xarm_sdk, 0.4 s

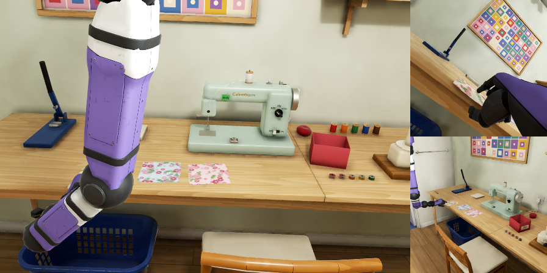R 363 237 756, 68 -3 -73, 73 -3 68, 9, tips 20 34 122, 21 88 123, 5 29 74, -8 26 68, -18 29 65. Base. Camera -539 -127 1366, 91 0 -41, 2 -100 4
arm.set_servo_cartesian([362.7, 236.7, 756.2, 136.9, 0.0, 87.5])
arm.set_gripper_position(85)
arm.move_thumb(19.6, 34.1, 122.1)
arm.move_index(21.2, 87.9, 123.0)
arm.move_middle(5.5, 29.0, 73.8)
arm.move_ring(-7.7, 25.8, 68.3)
arm.move_little(-18.3, 28.8, 64.5)
base.move(0.0, 0.0, 0.0)

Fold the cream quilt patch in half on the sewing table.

arm.set_servo_cartesian([379.1, 236.2, 752.7, 135.8, -0.1, 87.5])
arm.move_thumb(20.2, 34.8, 122.9)
arm.move_index(21.3, 87.7, 122.7)
arm.move_middle(5.5, 29.0, 73.7)
arm.move_ring(-8.8, 25.7, 68.2)
arm.move_little(-16.3, 29.1, 64.7)
